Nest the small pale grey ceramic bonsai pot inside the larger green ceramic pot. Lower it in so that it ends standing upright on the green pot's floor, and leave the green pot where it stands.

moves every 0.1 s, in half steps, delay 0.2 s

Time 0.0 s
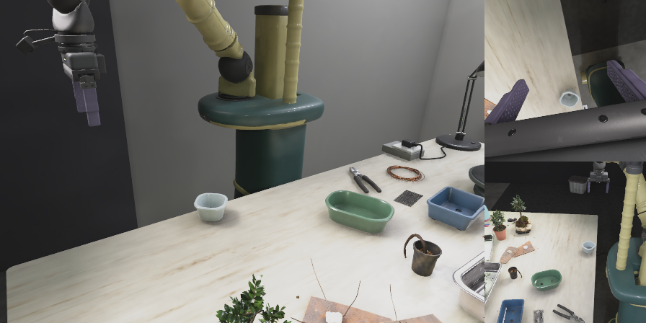C523 R423551421498600500444499583110e459475491

hold
R511508505500496500500
R527520513500490500500
R544532520500482500500
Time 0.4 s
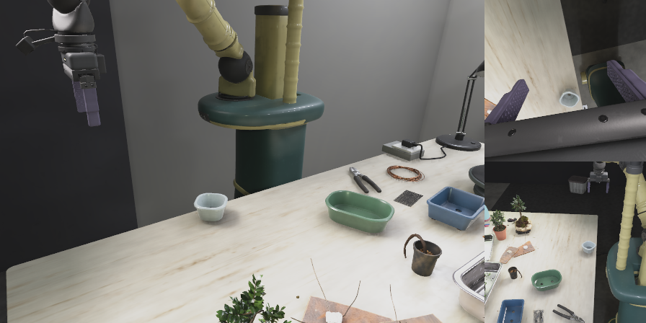C523 R424552422498600500443499582110e460475491

R560544526500474500500
R570554528500472500500
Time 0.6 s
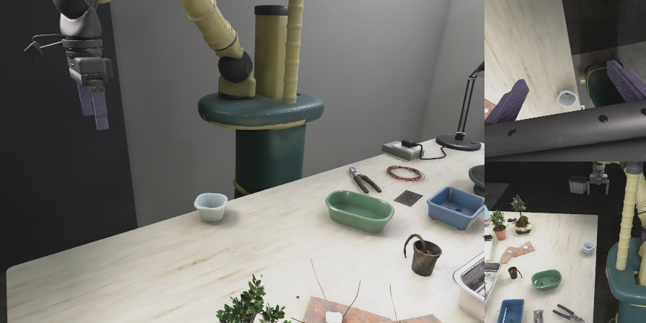C523 R429555424498600500438499579110e461473493

R575558531500470500500
R578558535500470500500
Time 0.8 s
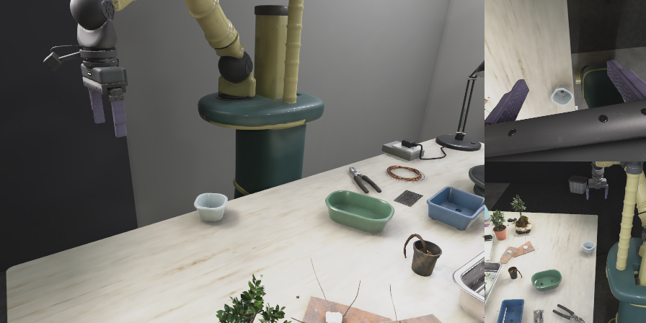C523 R437561427498600499430499572110e464470495

R578556538500472500500
R578556538500472500500
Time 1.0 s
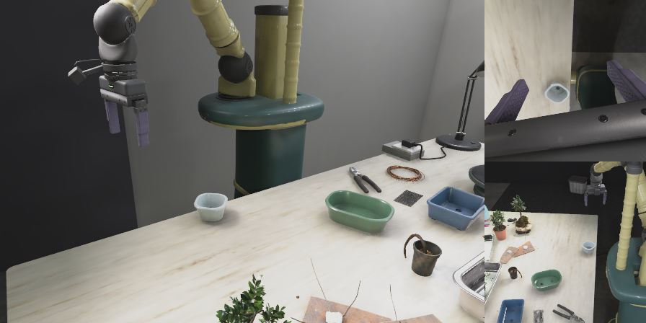C523 R445568430498600499422499563110e467468496

R577558537500472500500
R578560538501470498500
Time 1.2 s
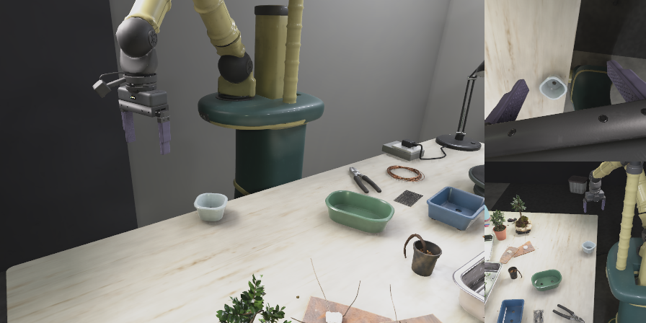C523 R454574434498600499416499555110e469466496

R577564537501470498500
R573566534500472500500
